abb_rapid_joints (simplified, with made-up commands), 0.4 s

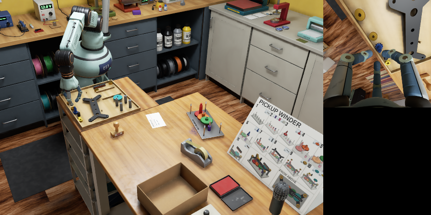R joints 64 54 54 10 67 -68, 273 -598 886, 1 0 -100, 100 1 1, 26, tips 0 -21 146, 18 11 146, -19 11 147. Torso joints 233. Base. Camera 1365 -1645 1824, -39 73 -56, 88 47 1
MoveAbsJ [64.0,54.5,54.3,9.8,67.4,-68.1], v10, fine, tool0;
g_MoveTo 26.4;
Set_thumb [0.0,-21.1,146.5];
Set_index [18.0,11.0,146.3];
Set_middle [-18.6,10.5,146.9];
Set_torso [233.4];
Set_base [0.0,0.0,0.0];

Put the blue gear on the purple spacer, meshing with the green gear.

MoveAbsJ [64.0,54.7,54.4,9.8,67.0,-68.2], v10, fine, tool0;
g_MoveTo 26.6;
Set_thumb [0.0,-21.5,146.5];
Set_index [18.5,10.7,146.4];
Set_middle [-19.2,11.1,147.0];
